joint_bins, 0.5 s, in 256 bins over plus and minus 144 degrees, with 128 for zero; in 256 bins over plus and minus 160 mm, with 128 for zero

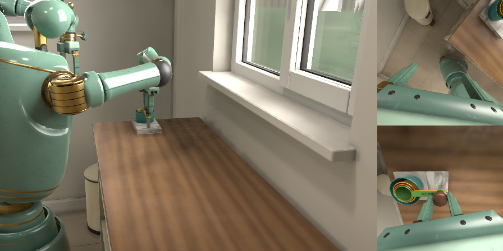R joints 112 6 -92 74 -119 110 44, 567 10 106, 0 1 -100, -22 -98 -1, 33. L joints 20 134 15 129 164 -92 65, 367 304 246, 0 0 -100, 0 -100 0, 110. Torso joints 188. Base. Camera -349 -1294 541, 63 72 -30, 76 -65 3

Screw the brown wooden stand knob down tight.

127 128 129 128 126 129 141 62 128 128 128 128 128 128 128 255 128 128 128 128
